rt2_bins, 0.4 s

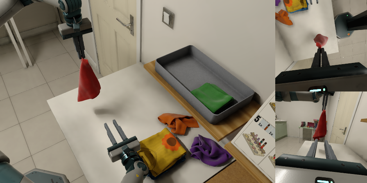R 543 -195 225, 9 100 -3, 100 -9 0, 30. L 562 89 422, 0 0 -100, -100 9 0, 5. Base. Camera 298 -794 1115, 37 58 -73, 84 -54 0

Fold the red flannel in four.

0 128 128 128 128 128 128 195 128 128 128 128 128 128 241 128 128 128
